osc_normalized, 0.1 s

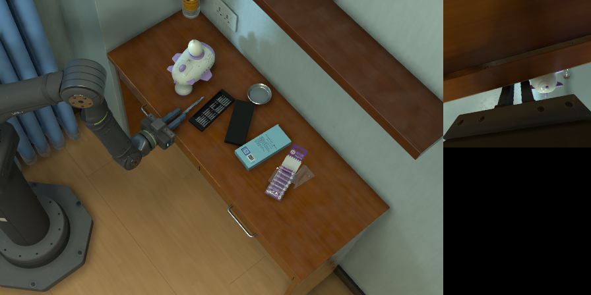R 230 -586 20, 79 -60 -11, 61 80 -1, 15. Camera -712 -754 1701, 45 1 -89, 11 -99 4

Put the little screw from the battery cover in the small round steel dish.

[-0.013, 0.007, 0.059, -0.048, 0.031, 0.091, 0.72]
